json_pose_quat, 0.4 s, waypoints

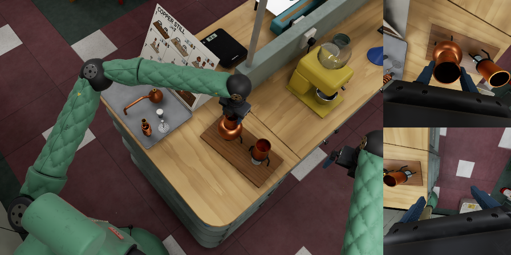R 640 -652 341, 0 0 -100, 0 -100 0, 110. L 733 -238 204, 1 0 -100, -20 -98 0, 57. Camera 148 -387 1291, 39 22 -90, 47 -88 -1
{"right": {"position": [0.640, -0.652, 0.341], "rotation": [0.000, -1.000, 0.000, 0.001], "gripper": 0.110}, "left": {"position": [0.733, -0.238, 0.204], "rotation": [0.000, -0.995, 0.101, -0.003], "gripper": 0.057}}

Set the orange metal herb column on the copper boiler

{"right": {"position": [0.639, -0.651, 0.341], "rotation": [0.000, -1.000, 0.000, 0.000]}, "left": {"position": [0.733, -0.238, 0.201], "rotation": [0.000, -0.995, 0.102, 0.001], "gripper": 0.045}}
